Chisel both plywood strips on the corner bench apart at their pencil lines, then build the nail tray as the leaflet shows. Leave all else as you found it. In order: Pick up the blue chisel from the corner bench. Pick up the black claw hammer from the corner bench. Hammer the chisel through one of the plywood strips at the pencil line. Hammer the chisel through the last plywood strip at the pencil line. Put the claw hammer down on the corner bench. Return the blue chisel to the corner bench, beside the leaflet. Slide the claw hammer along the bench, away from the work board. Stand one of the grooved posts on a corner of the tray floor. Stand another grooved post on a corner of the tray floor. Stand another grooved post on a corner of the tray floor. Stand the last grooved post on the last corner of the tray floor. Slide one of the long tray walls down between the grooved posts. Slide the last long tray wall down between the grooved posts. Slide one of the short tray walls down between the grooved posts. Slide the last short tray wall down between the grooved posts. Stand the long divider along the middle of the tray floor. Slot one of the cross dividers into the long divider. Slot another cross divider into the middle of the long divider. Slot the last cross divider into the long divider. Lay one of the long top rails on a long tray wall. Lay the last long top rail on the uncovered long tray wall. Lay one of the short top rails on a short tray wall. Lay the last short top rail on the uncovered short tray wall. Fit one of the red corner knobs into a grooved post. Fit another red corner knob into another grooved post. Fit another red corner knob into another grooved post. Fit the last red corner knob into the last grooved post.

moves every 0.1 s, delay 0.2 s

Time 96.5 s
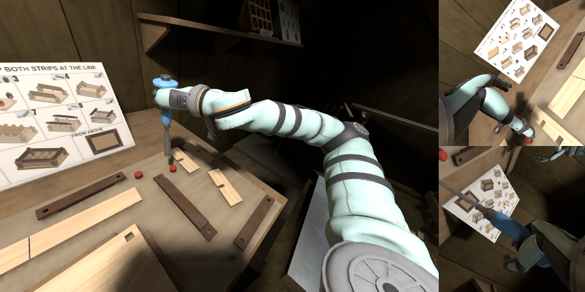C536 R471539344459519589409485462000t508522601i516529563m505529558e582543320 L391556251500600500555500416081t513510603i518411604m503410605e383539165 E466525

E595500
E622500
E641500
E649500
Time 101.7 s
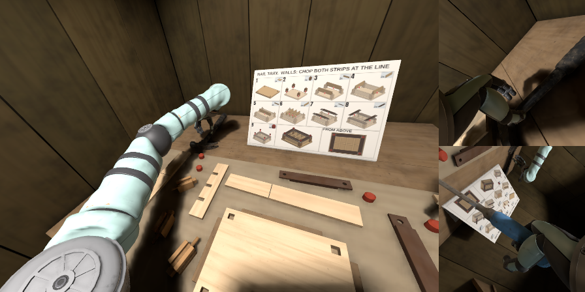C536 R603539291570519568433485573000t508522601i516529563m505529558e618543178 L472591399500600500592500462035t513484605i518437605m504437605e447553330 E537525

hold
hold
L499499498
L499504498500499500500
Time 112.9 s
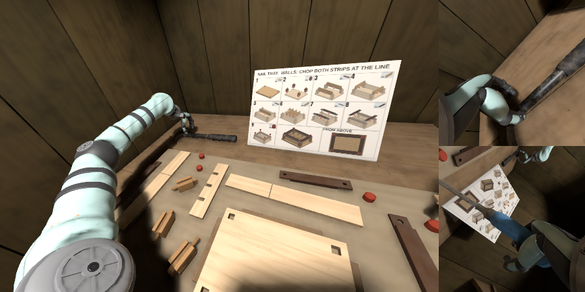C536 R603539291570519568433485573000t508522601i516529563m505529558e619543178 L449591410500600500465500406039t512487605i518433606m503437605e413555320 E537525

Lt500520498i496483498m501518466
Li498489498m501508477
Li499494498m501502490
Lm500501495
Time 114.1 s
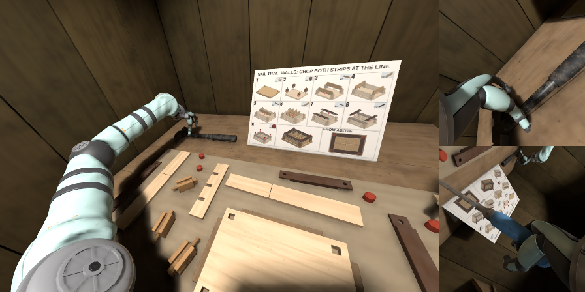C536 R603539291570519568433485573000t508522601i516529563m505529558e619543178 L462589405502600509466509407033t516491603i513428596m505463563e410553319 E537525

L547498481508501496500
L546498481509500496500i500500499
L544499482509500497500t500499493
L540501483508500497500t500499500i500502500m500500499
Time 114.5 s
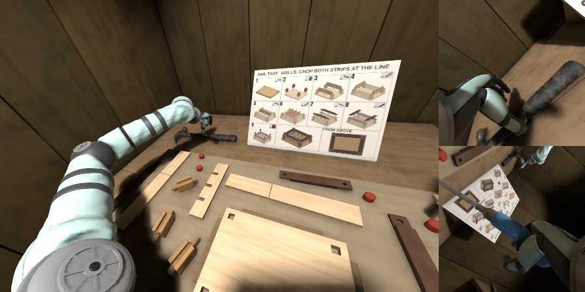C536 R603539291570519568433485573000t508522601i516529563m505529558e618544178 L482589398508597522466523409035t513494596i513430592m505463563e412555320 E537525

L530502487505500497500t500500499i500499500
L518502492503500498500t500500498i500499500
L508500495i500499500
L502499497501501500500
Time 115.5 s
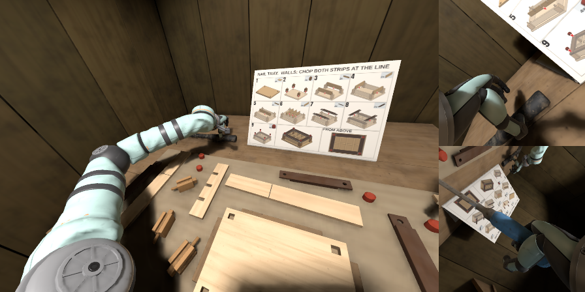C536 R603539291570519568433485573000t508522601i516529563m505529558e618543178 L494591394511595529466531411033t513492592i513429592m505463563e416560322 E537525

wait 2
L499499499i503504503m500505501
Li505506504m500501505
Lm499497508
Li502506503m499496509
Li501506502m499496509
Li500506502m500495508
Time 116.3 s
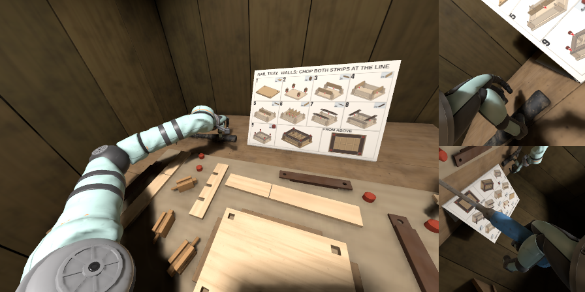C536 R603539291570519568433485573000t508522601i516529563m505529558e618543178 L494591394511595529466531411031t513492592i518435596m505464569e416560322 E537525

Li500506502m500494508
Li500503502m500493508
Li500501502m500492508
Li500498502m500492507
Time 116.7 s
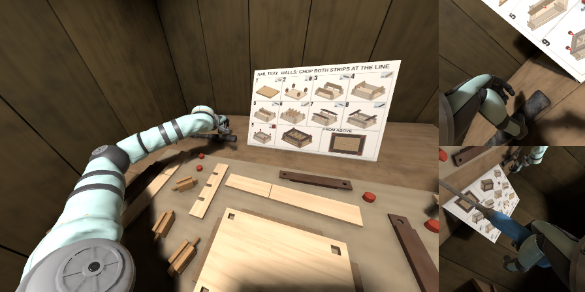C536 R603539291570519568433485573000t508522601i516529563m505529558e618543178 L494591394511595529466531411030t513492592i518442599m504458579e416560322 E537525

Li500497502m500491507
Li500497502m500493506
Li500502502m500506501
Li500497502m500503503
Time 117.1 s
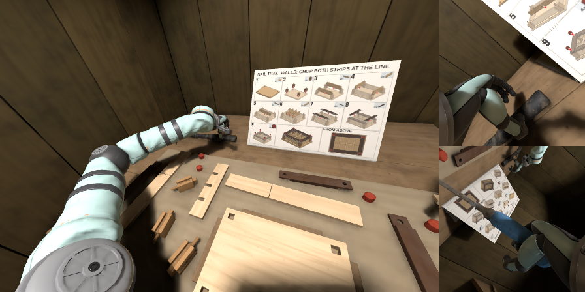C536 R603539291570519568433485573000t508522601i516529563m505529558e618543178 L494591394511595529466531411036t513492592i518440602m504448589e416560322 E537525

Li500496502m500495505
Li500493502
Li500495501m500491505
Lm500495504
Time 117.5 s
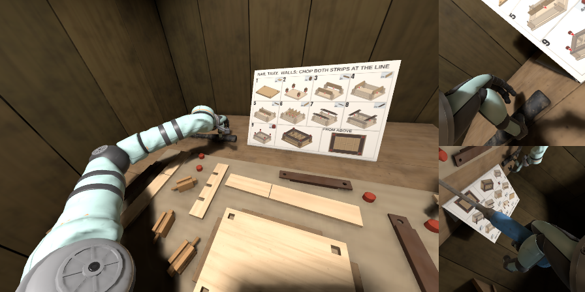C536 R603539291570519568433485573000t508522601i516529563m505529558e618543178 L494591394511595529466531411040t513492592i518435605m504445595e416560322 E537525

Lm500496504
Lm499497503
Lm499497503
Lm500497503
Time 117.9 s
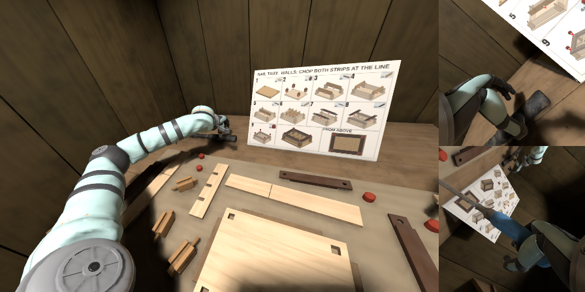C536 R603539291570519568433485573000t508522601i516529563m505529558e618543178 L494591394511595529466531411045t513492592i518433605m503438601e416560322 E537525

Lm500497503
Lm500496503
Lm500496503
hold
L500503498
L500510498
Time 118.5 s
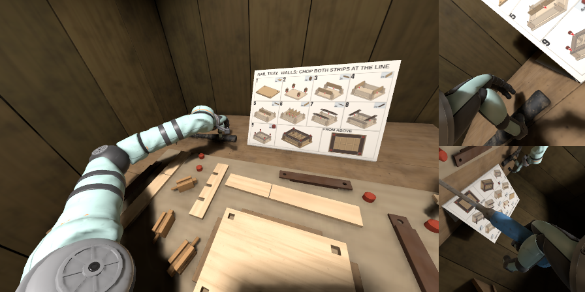C536 R603539291570519568433485573000t508522601i516529563m505529558e618543178 L494591394511595529466531411047t513492592i518433605m503433605e416560322 E537525

L500516498499500500500
L499518499
L499515499
L500511499
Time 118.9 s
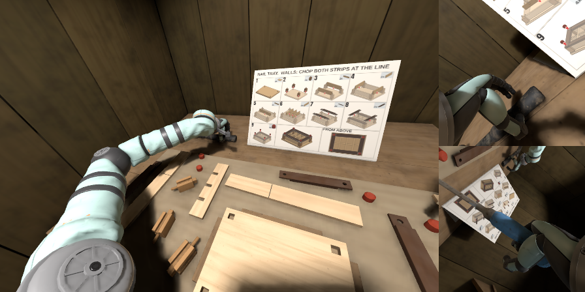C536 R603539291570519568433485573000t508522601i516529563m505529558e618543178 L494597393511595528466530411047t513492592i518433605m504432605e416563322 E537525

L500505499
hold
L499500499
hold
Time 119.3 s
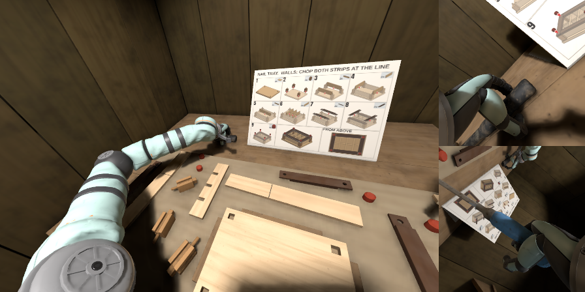C536 R603539291570519569433485573000t508522601i516529563m505529558e618544179 L494601394511595528466530411047t513492592i518433605m504432605e417565322 E537525

Li500506500m500507500
Li501507501m499507502
Li501515497m500515495
Li501515496m500515495
Li500515495m501514494
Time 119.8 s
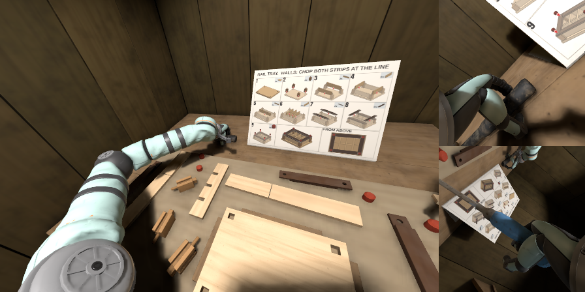C536 R603539291570519568433485573000t508522601i516529563m505529558e618544179 L494601393511595528466530411041t513492592i518438606m503438606e417565322 E537525

Li499514494m501513493
Li498513493m501513492
Li498513492m500512491
Li498512492m499512491
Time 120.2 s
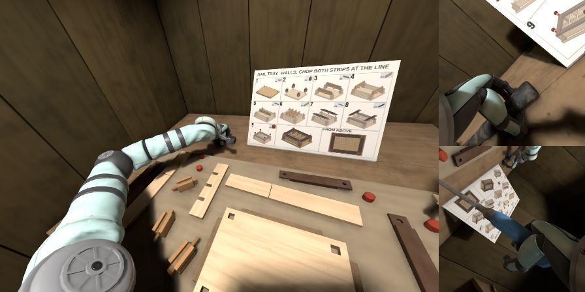C536 R603539291570519568433485573000t508522601i516529563m505529558e618544179 L494601393511595528466530411025t513492592i519455600m504454599e417565322 E537525

Lt500499500i499512491m499508493
Li498511491m499506496
Li498511490m500504497
Li499510490m500502499
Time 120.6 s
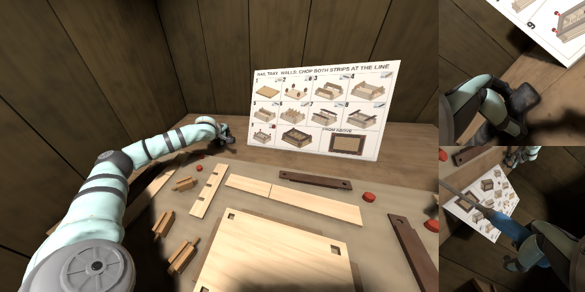C536 R603539291570519568433485573000t508522601i516529563m505529558e618544179 L494601394511595528466530411018t513493592i517464594m504462593e417565322 E537525

L499500499501500499500i499508490m500509489
Li499506492
Li499509489m500509489
Lm499508489
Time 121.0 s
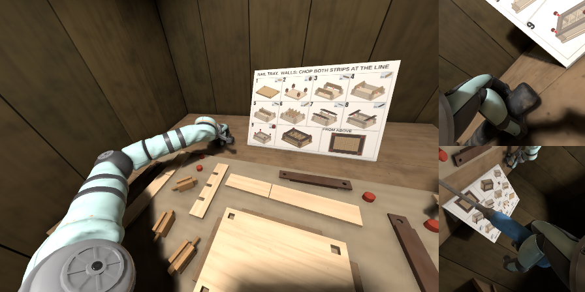C536 R603539291570519568433485573000t508522601i516529563m505529558e618544179 L494601393511595528466530411010t513491592i516470588m504468588e416565322 E537525

Li499508489
Li499508490
hold
L499499500
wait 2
Lt497494501i500503494m501504493
Lt496487501m501507490
hold
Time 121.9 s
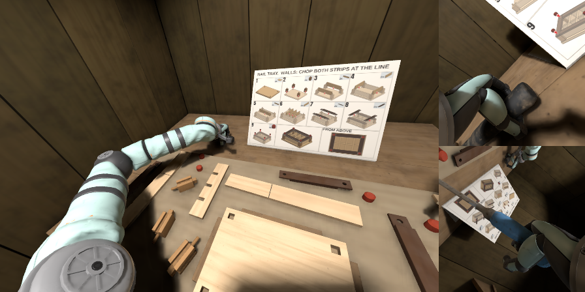C536 R603539291570519568433485573000t508522601i516529563m505529558e618544179 L494601393511595528466530411009t512491592i516471587m504468587e416565322 E537525

Li500505493m500508489
Lt498495500i499506492
Lm500509488
Lt499498500
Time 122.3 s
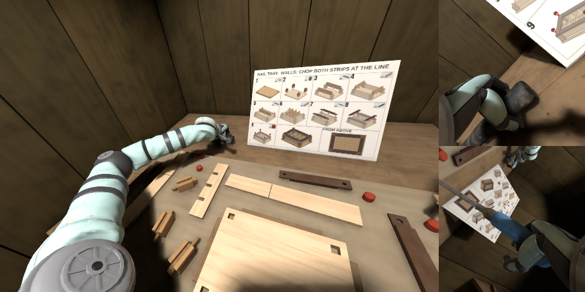C536 R603539291570519568433485573000t508522601i516529563m505529558e618544179 L494601393511595529467531411002t511482593i517469587m504467587e416565322 E537525

hold
L499499499
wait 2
Lt496484501i499506492m500507490
Lm500508489
hold
Lt498485499
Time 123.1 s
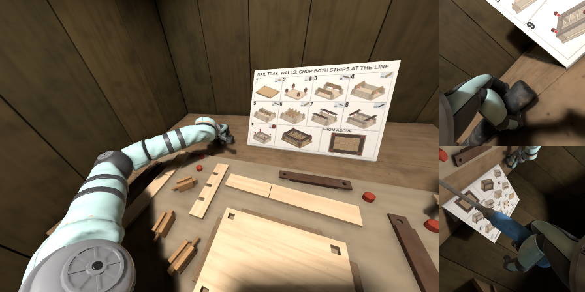C536 R603539291570519568433485573000t508522601i516529563m505529558e618544179 L494601393511595529467531411001t509481596i517468586m504467587e416565322 E537525

Li499507491
Lt499487498
Lt501491499i500504495
Lt501494500i500502497m500504494
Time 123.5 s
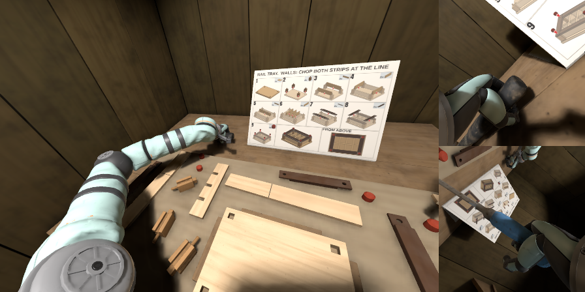C536 R603539291570519568433485573000t508522601i516529563m505529558e618544179 L494601393511595529467531411000t507470595i516473580m504472581e416565322 E537525

Lt500492500i500503496m500504493
Lt499491499i500503495m500505492
Lt499490498i500503495m500505492
Lt499489498i500502496
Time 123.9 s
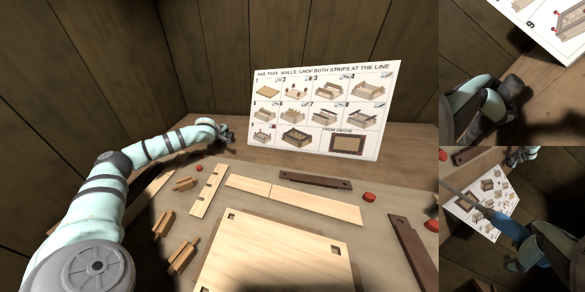C536 R603539291570519569433485573000t508522601i516529563m505529558e618543178 L494601393511595529466531411000t507468597i516475578m504472579e416565322 E537525

Lt499502500i500499496m500501494
Lt496518501i500500496m500505489
Lt491524504
Lt490524504i500500498m500504490
Lt489520503m501503489
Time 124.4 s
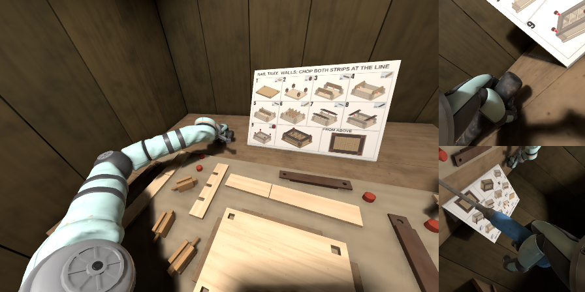C536 R603539291570519568433485573000t508522601i516529563m505529558e618543178 L494601393512595529466531411000t504474597i516475573m504475572e416565322 E537525

Lt489519500m502503489
Lt491515500m502502489
hold
hold
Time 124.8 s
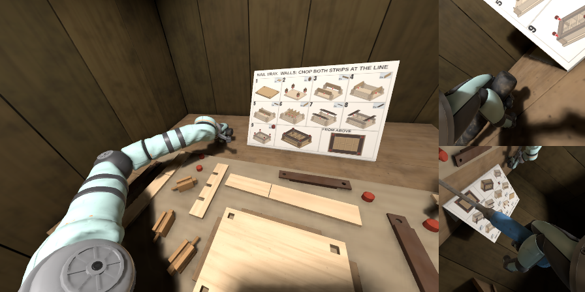C536 R603540291570519569433485573000t508522601i516529563m505529558e618544179 L494600394511595529466531411000t497479599i516475572m505478564e416565323 E537525

Li500500499
Li500500498
hold
Li500499498
Lt496503500i500499496m499496500
Lt495500499i500499496m498494501
Li499499495
Lt496502500i499499495m499497500
Li499500494m500498499
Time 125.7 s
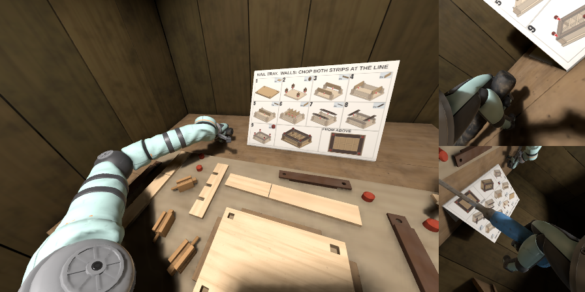C536 R603539291570519569433485573000t508522601i516529563m505529558e618544179 L494600393511595529466531411000t494477597i516473567m504475564e416565323 E537525

Lt499503501i500500494
Lt498502500i500500493m500498499
hold
hold
hold
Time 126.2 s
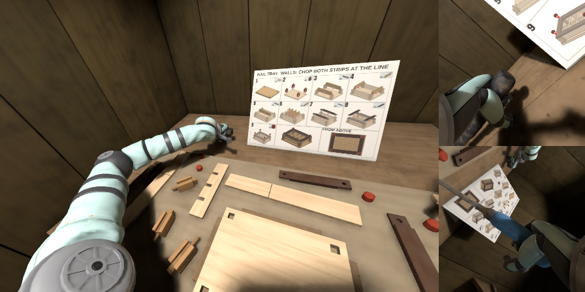C536 R603539291570519569433485573000t508522601i516529563m505529558e618544179 L494600393511595529467531411000t492476596i516473563m504474564e416565323 E537525

L500498500498502495500t498502500m500497500
L502495499496504490500
L503494498495505487500t498501500m499496500
L503493497496504488500t499500500
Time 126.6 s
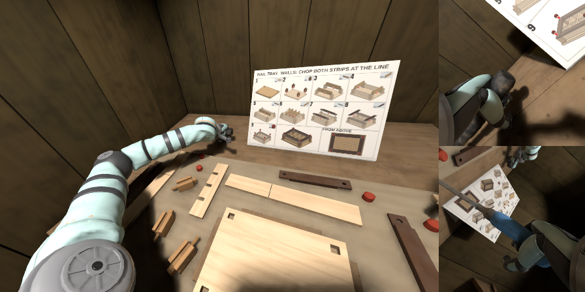C536 R603539291570519569433485573000t508522601i516529563m505529558e618544179 L495600393516595527467531411000t490476596i516473562m504473565e415565322 E537525

L501494497498503492500m499497500
hold
hold
hold
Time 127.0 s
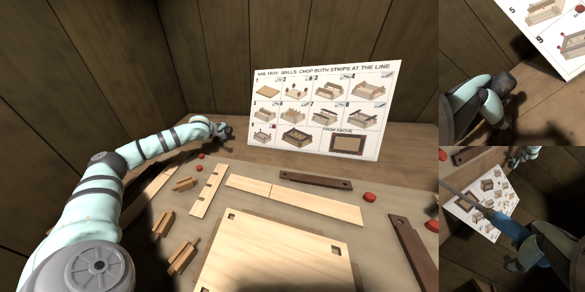C536 R603539291570519569433485573000t508522601i516529563m505529558e618543178 L496598392530593521466531411000t489477596i515473562m503470565e413564320 E537525

L500498499499500500500t514507506i501497498m502500493
Lt517508506m503501491
hold
L500498498t509503502i501498497
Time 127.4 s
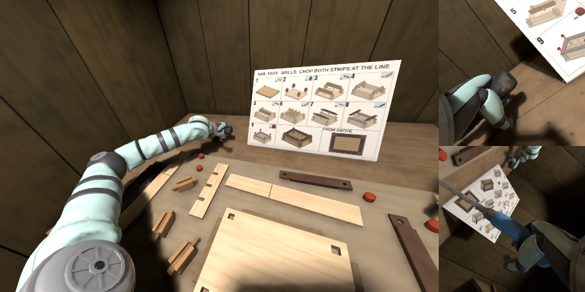C536 R603539291570519568433485573000t508522601i516529563m505529558e618543178 L496598392530593521466531411000t502482601i516472562m505470563e413564320 E537525

Lt504501501
Lt501500500
Lt499500500
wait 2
Lt508497502i500498496m499500493
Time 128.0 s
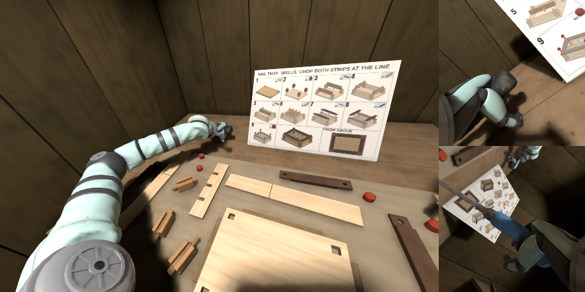C536 R603539291570519568433485573000t508522601i516529563m505529558e619543178 L496598392530593521466531411000t505483602i516471562m505470562e413564320 E537525

Lt508496502
Lt508497501
Lt505500501
hold
Lt502502501
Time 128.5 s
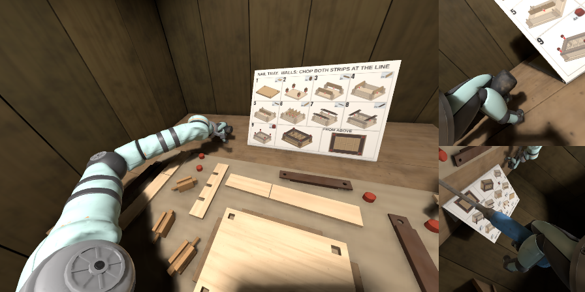C536 R603539291570519568433485573000t508522601i516529563m505529558e618543178 L497599392530593521466531411000t513480603i516472561m504471562e413564320 E537525

Lt500502500
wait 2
Lt504501501m501499494
Lt507489500
hold
Lt505491500
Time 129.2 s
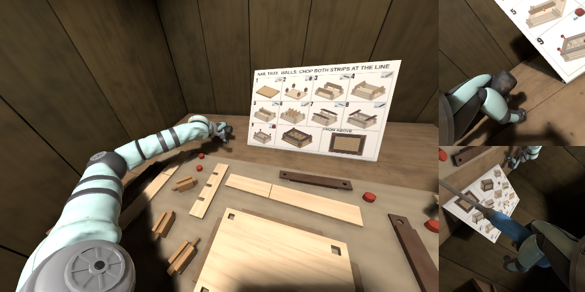C536 R603539291570519568433485573000t508522601i516529563m505529558e618543178 L496598392530593521466531411000t517480604i516471561m505471562e413564320 E537525

Lt502497500
Lt500499500
Lt498499500
hold
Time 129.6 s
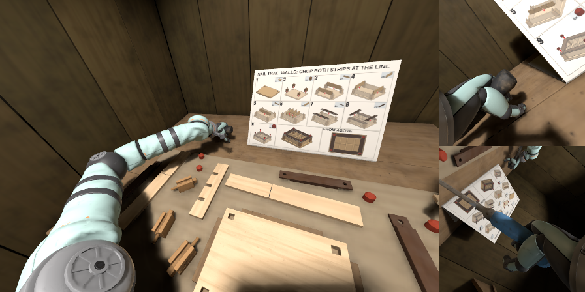C536 R603539291570519568433485573000t508522601i516529563m505529558e618543178 L496599392530593521466531411000t519475604i516471561m505470561e413564320 E537525

hold
Lt492507500m500499494
Lt487505499
Lt486502498
Lt492500499
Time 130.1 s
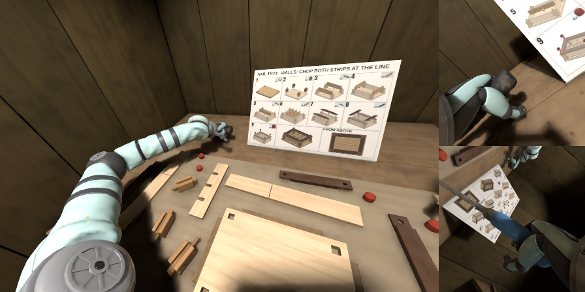C536 R603539291570519568433485573000t508522601i516529563m505529558e618543178 L497598392531593521466531411000t514478604i516471561m505470561e413564320 E537525

Lt505501500
Lt517503501
Lt518504500m500499493
hold
